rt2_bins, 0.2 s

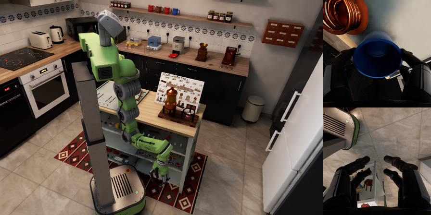R 151 -498 71, -9 -4 -100, 43 -90 0, 31, tips 18 -24 147, 18 23 146, -18 24 147, -18 -24 146. L 287 744 95, -1 10 -100, -100 -5 0, 94, tips 19 57 147, 18 -53 147, -18 -53 147, -18 55 147. Base. Camera -207 -1132 1109, 39 72 -58, 90 -44 6

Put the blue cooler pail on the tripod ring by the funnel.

0 128 128 128 128 128 128 193 128 128 128 128 128 128 128 128 128 128 128 128 128 128 128 128 128 128 102 128 117 127 128 145 124 128 145 124 128 111 124 128 128 128
